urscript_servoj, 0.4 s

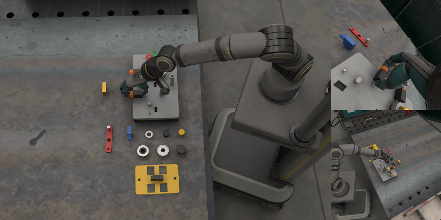R joints -63 28 -44 102 42 24 -28, 514 236 72, 0 0 -100, 92 39 0, 43, tips 12 12 104, 20 67 105, 5 67 105. Torso joints 505. Base. Camera 216 764 1215, 14 -40 -91, -93 -36 1
servoj([-1.1034, 0.4928, -0.7720, 1.7853, 0.7297, 0.4121, -0.4801])
rq_move(120)
set_thumb([0.012, 0.012, 0.104])
set_index([0.020, 0.067, 0.105])
set_middle([0.005, 0.067, 0.105])
set_torso([0.505])
set_base([0.000, 0.000, 0.0000])

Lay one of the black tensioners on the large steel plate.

rq_move(173)
set_thumb([0.013, 0.024, 0.102])
set_index([0.019, 0.062, 0.105])
set_middle([0.005, 0.061, 0.104])
